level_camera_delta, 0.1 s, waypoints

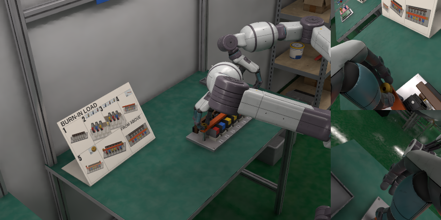R 389 1028 1818, 0 100 -1, 90 -1 -44, 38, tips 22 29 153, 34 87 154, 9 87 154. L 142 1066 1540, 0 100 0, 78 0 63, 18, tips 22 -39 153, 34 -76 154, 9 -78 154. Base. Camera 1176, -2 54 84, 100 3 0

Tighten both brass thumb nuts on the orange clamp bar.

R474508478502469500506t500497500i500503500m500503501 L500501500500498500486t499491497i499504499m500507498 B500500500
